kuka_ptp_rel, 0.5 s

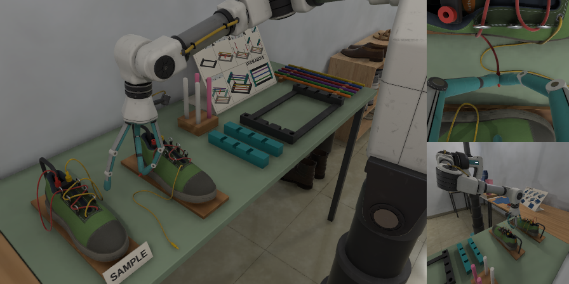R joints 77 19 -102 96 76 -70 -68, 545 52 894, 0 10 -100, -84 53 5, 61, tips 0 -4 199, 4 4 199, -87 50 198. Torso joints 482. Camera -10 487 1419, 51 -67 -54, -80 -61 1

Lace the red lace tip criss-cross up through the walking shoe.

PTP_REL {A1 -0.49, A2 7.94, A3 6.83, A4 5.77, A5 5.61, A6 6.02, A7 -9.15}
GRIP(59.2)
